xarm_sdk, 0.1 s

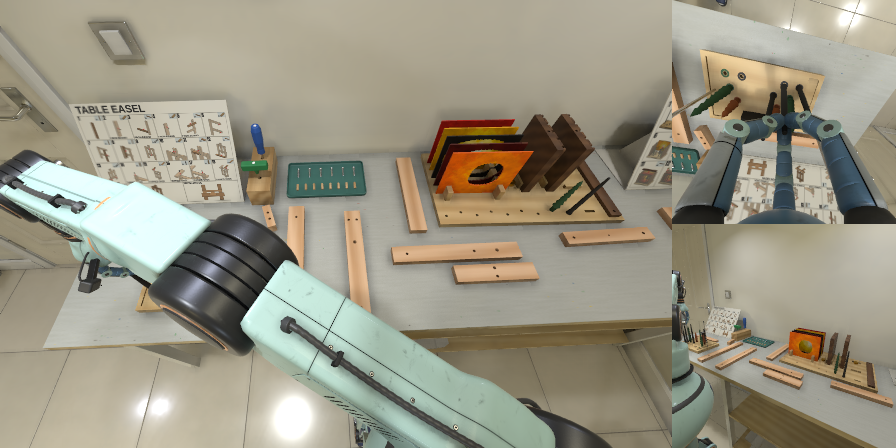R 275 634 193, 0 0 -100, 23 97 0, 1, tips 0 -8 145, 7 4 146, -7 5 146. Base. Camera 40 213 742, 54 3 -84, 5 -100 0
arm.set_servo_cartesian([274.5, 633.8, 192.7, -179.8, 0.0, 166.9])
arm.set_gripper_position(4)
arm.move_thumb(0.0, -7.6, 145.3)
arm.move_index(7.4, 4.4, 145.7)
arm.move_middle(-7.4, 4.6, 145.8)
base.move(0.0, 0.0, 0.0)

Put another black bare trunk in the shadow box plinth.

arm.set_servo_cartesian([274.5, 634.8, 191.7, -179.8, 0.0, 166.9])
arm.set_gripper_position(24)
arm.move_thumb(0.0, 6.0, 137.3)
arm.move_index(-11.4, -4.9, 132.7)
arm.move_middle(10.7, -5.7, 132.5)
base.move(0.0, 0.2, 0.0)
